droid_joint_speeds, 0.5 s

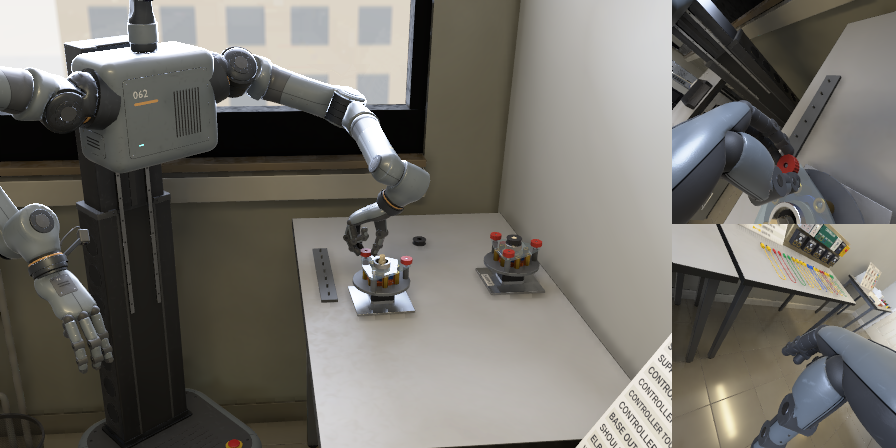R joints -12 116 -36 124 5 -14 103, 443 -406 157, 0 0 -100, 100 0 0, 96, tips 17 -13 122, 29 106 123, 6 107 125, -18 107 121. L joints 40 62 -48 93 102 -104 -123, 458 305 115, 0 0 -100, 93 36 0, 20, tips 17 -28 123, 25 -64 125, 6 -64 125, -14 -42 57. Torso joints 740. Base. Camera 1541 -894 883, -64 65 -40, 71 71 1

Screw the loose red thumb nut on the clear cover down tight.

[0.01, 0.01, 0.00, 0.00, 0.00, 0.01, 0.01, 0.00, 0.000, 0.000, 0.000, 0.000, 0.000, 0.000, 0.000, 0.000, 0.000, 0.000, 0.000, 0.000, -0.17, 0.17, 0.16, 0.05, 0.23, 0.39, 0.59, 0.70, -0.001, 0.021, 0.003, 0.002, -0.021, 0.003, 0.000, -0.020, 0.003, 0.000, 0.002, 0.002, -0.003, 0.000, 0.000, 0.000]
